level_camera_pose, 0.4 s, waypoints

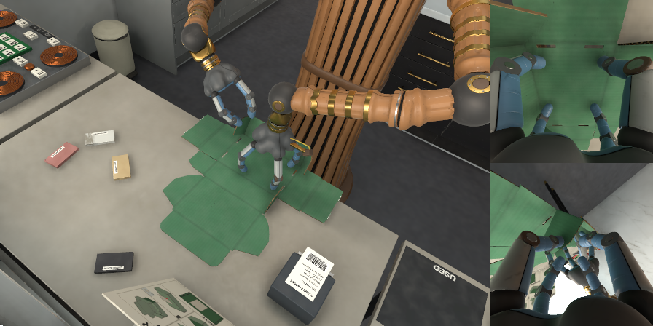R 70 766 812, 59 66 -47, 58 -75 -31, 47, tips 0 -34 178, 34 0 179, 0 33 179, -34 0 179. L 157 850 680, 0 100 0, 19 0 -98, 135, tips 0 77 179, 77 0 179, 0 -77 178, -77 0 178. Base. Camera 871, 7 78 63, 100 -10 0
R517691453559566453558425469047t500500500i500500500m500500500r500500500 L539713420500600500519500402135t500500500i500500500m500500500r500500500 B500500500

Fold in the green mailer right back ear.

R499691452555574462561433458068t500489500i510500500m500511500r490500500 L540716420500600500519500402135i505500501r491500501
